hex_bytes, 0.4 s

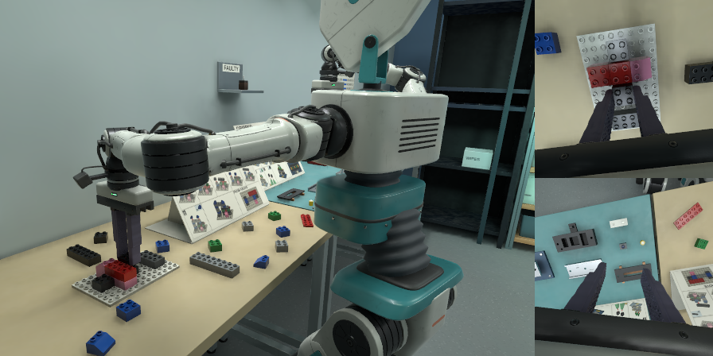R 220 145 1336, 0 100 0, -76 0 -65, 57. L -299 386 734, 0 100 0, -86 0 51, 30. Base. Camera 438, 1 25 97, 100 -4 0

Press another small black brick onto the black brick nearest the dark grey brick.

8008008008008008008EF81C81E830800800800FFF800800800
